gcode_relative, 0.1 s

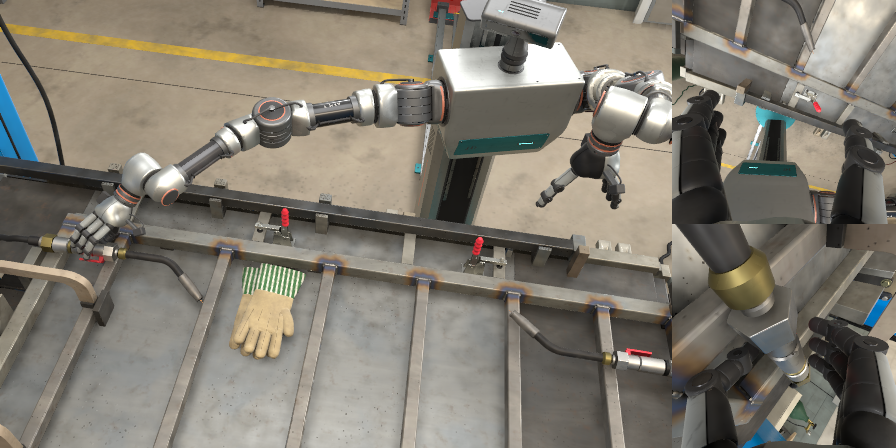R 324 -1105 72, 42 -65 -64, 57 -36 74, 53, tips 0 -36 145, 23 34 147, 0 35 146, -23 35 147. L 563 -39 386, 0 0 -100, 0 -100 0, 126, tips 0 76 145, 23 -74 147, 0 -74 147, -23 -74 147. Base. Camera 1381 -700 1385, -62 12 -77, 15 99 4

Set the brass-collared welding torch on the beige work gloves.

T1 G91 G1 X0.4 Y-0.1 Z0.4 A0.0 B0.0 C0.0 S52.7
T1 M100 (thumb) 0.0 1.1 0.0
T1 M100 (index) 0.0 -1.5 0.0
T1 M100 (middle) 0.0 -0.9 0.1
